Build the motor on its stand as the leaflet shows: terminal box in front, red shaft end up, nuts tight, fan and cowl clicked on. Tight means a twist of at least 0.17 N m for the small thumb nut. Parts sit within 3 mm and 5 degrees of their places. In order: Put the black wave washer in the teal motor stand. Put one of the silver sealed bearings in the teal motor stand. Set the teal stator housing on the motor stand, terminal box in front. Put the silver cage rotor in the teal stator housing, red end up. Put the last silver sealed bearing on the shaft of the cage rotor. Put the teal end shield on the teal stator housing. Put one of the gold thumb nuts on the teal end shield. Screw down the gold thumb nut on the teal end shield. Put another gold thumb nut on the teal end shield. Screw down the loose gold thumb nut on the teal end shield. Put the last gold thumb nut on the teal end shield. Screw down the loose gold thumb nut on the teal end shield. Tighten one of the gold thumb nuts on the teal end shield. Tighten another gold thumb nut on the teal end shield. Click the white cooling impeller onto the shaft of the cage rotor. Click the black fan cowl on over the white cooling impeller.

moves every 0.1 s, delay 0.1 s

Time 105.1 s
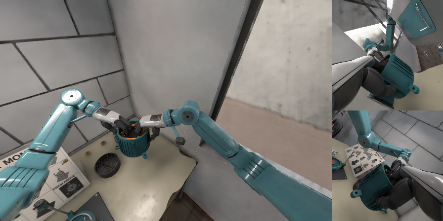C539 R472593321464593506408463514030t519519625i526562625m505566625e569591285 L449593324535593494408536515029t515474624i519431625m505428625e400585273

B487496568
B486496572
Lt502467486 B485496575
B485496578
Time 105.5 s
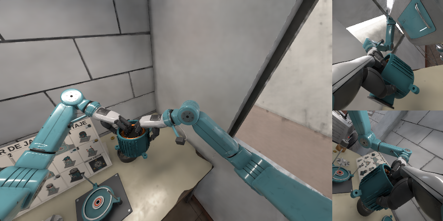C539 R473594321464593506408463514030t519519625i526562625m505565625e569593285 L449595324535593494408536514029t515474624i519431625m505428625e401586274

B485496579
Rt500539486i494474487 B485496578
B485496577
Ri496474488 B485497574
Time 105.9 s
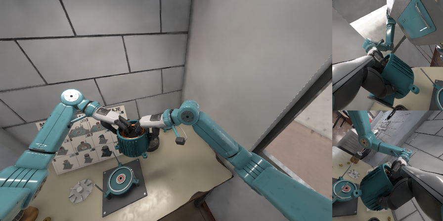C539 R472593321464593506408463514030t516519624i521563625m505565625e569591285 L449593324535593494408536514029t515474624i519431625m504428625e401585274

Ri501476490 B486497570
B487497565
Ri499475489 B489497560
Ri495473487 B490497553
